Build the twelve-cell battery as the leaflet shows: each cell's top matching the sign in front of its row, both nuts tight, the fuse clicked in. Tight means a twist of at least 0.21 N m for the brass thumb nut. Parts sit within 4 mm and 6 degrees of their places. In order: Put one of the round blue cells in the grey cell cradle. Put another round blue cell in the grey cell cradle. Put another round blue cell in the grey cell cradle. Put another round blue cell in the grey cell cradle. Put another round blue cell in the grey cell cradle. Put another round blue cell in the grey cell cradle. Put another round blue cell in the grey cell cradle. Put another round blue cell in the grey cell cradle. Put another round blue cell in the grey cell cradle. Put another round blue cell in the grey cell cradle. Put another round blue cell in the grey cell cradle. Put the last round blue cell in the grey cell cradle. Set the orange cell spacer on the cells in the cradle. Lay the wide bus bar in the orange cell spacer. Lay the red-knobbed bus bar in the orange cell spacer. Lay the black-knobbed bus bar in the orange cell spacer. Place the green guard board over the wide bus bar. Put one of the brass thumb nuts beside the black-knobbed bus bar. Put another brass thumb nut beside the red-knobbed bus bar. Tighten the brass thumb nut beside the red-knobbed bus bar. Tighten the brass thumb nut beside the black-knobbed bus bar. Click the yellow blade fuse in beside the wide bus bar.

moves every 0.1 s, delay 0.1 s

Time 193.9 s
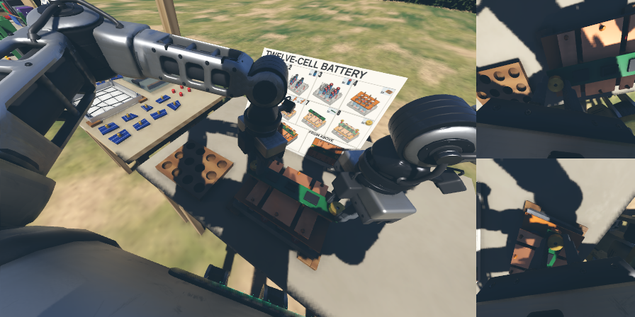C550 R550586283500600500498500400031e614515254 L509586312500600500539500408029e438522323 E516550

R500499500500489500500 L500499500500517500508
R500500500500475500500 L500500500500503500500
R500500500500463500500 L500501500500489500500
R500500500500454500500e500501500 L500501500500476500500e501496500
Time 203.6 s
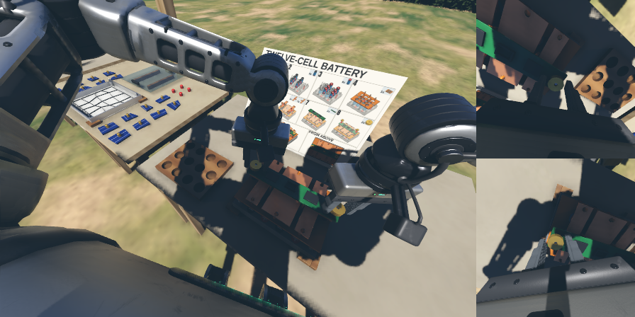C550 R550586284500600500400500496037e615521254 L509586312500600500401500517037e440513322 E516550

R500500500500459500500 L500500500500449500500e502492498
R500500500500470500480 L500500500500451500500
R500500500501484500500 L500500500500459500500
L500500500500470500500
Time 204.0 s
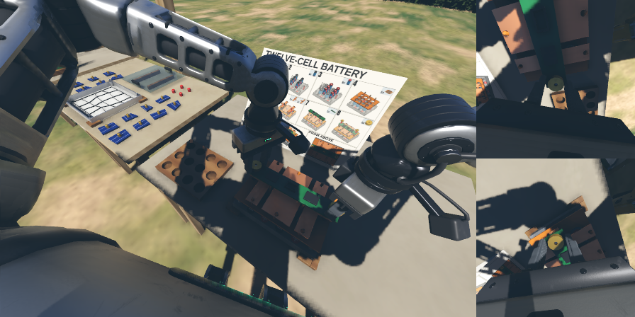C550 R550586284500600500421499438035e615521254 L509586312500600500418500443037e441510321 E516550

L500500500500484500500
R500500500500500500500 L500500500500495500500
hold
hold
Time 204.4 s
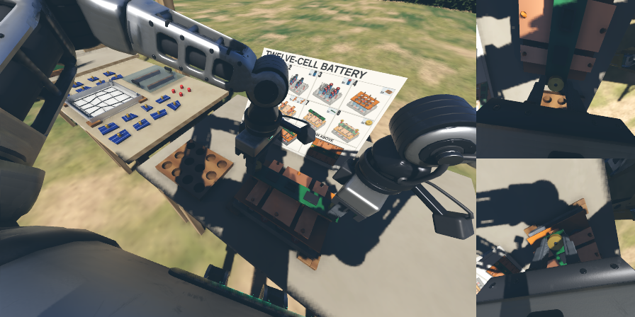C550 R550586283499600500424500435028e616521254 L509586312500600500437500422037e441509321 E516550

hold
hold
R500500500500512500500 L500500500500500500480
R500500500500525500500 L500500500500502500500
R500500500500537500500e499497501 L500500500500512500500e500499499
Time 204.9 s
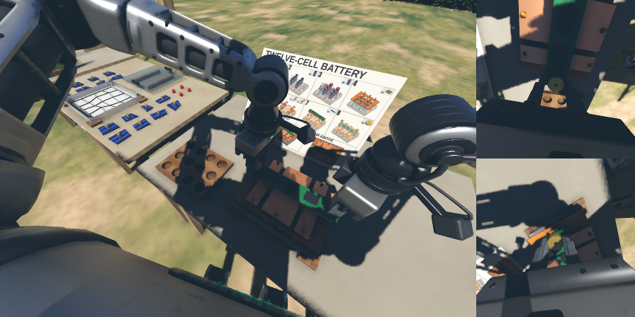C550 R550586283500600500419500441028e616521254 L509586312500600500437500422037e441509321 E516550

R500500500500546500500 L500500500500524500500
R500500500499550500500 L500500500500537500500
R500500500499551500500e499498501 L500500500500546500500
R500500500500551500500 L500500500500550500500
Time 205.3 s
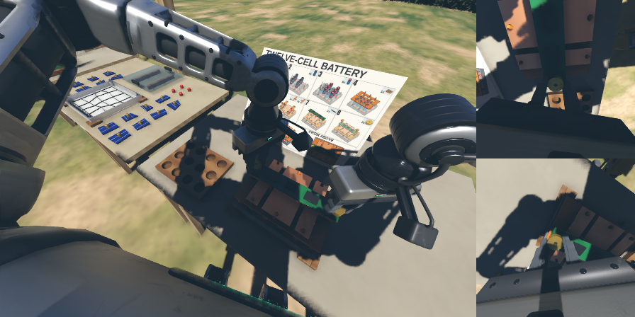C550 R550586283500600500400500502027e615521254 L509586312500600500414500449029e440510321 E516550

R500500500500551500500 L500500500500551500500e498503501
R500500500500551500500 L500500500500551500500
R500500500500551500500e501496499 L500500500500551500500
R500500500500551500500 L500500500500551500500
